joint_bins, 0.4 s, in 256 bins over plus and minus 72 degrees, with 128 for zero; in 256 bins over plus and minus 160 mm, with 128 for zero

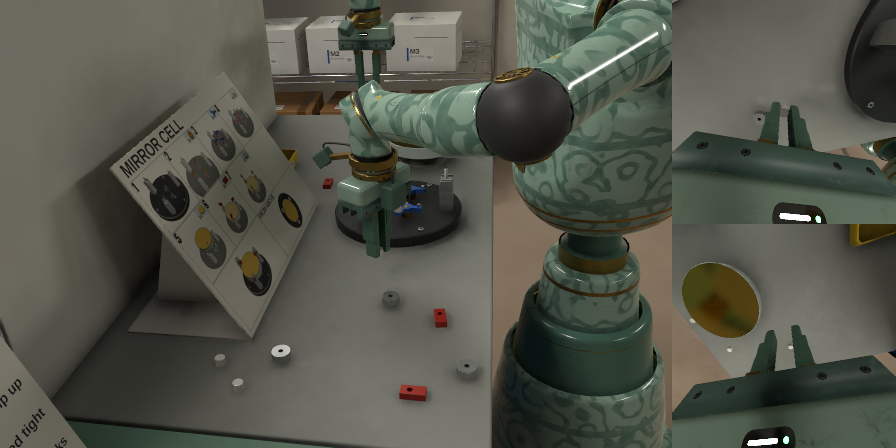R joints 107 73 -103 123 -121 104 -55, 381 -334 158, 0 0 -100, 95 -32 0, 22. L joints 91 46 -102 113 108 -92 48, 424 202 65, 1 0 -100, -73 -69 -1, 13. Torso joints 369. Base. Camera 492 1087 587, -1 -88 -48, -100 5 -8

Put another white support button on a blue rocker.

128 128 128 128 128 128 128 51 136 102 124 138 131 128 163 0 128 128 128 128
